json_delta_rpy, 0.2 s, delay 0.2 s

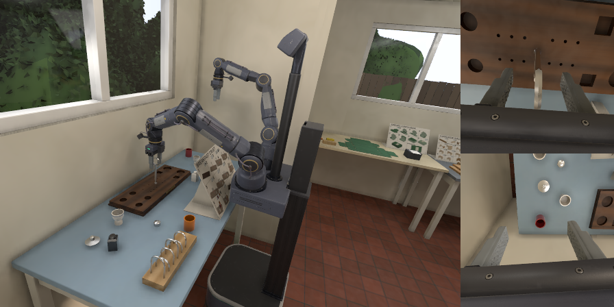R 500 -320 463, 0 0 -100, -18 98 0, 77. L 582 211 151, 0 0 -100, 8 -100 0, 61. Base. Camera -174 1153 721, 31 -87 -37, -92 -38 11

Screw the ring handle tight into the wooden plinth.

{"left": {"position": {"x": 0.2, "y": 0.5, "z": -1.2}, "rotation": {"roll": 0.0, "pitch": -0.2, "yaw": 14.3}}}
